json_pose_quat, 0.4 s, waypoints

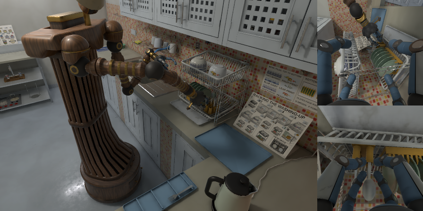R 834 232 121, 47 55 -69, -25 83 49, 34, tips 0 -27 179, 27 0 179, 0 27 179, -27 0 179. L 498 411 322, 78 -55 -32, -61 -52 -59, 130, tips 0 75 179, 74 0 179, 0 -75 179, -74 0 179. Base. Camera 799 -1179 980, -20 82 -54, 97 24 0
{"right": {"position": [0.834, 0.232, 0.121], "rotation": [0.273, -0.050, 0.918, 0.283], "gripper": 0.034, "thumb": [0.000, -0.027, 0.179], "index": [0.027, 0.000, 0.179], "middle": [0.000, 0.027, 0.179], "ring": [-0.027, 0.000, 0.179]}, "left": {"position": [0.498, 0.411, 0.322], "rotation": [0.017, -0.649, 0.487, -0.584], "gripper": 0.130, "thumb": [0.000, 0.075, 0.179], "index": [0.074, 0.000, 0.179], "middle": [0.000, -0.075, 0.179], "ring": [-0.074, 0.000, 0.179]}, "base": [0.000, 0.000, 0.000]}

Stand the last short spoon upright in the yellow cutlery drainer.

{"right": {"position": [0.807, 0.203, 0.130], "rotation": [0.306, -0.044, 0.897, 0.315], "thumb": [0.000, -0.026, 0.179]}, "left": {"position": [0.498, 0.412, 0.322], "index": [0.075, 0.000, 0.179], "ring": [-0.075, 0.000, 0.179]}}
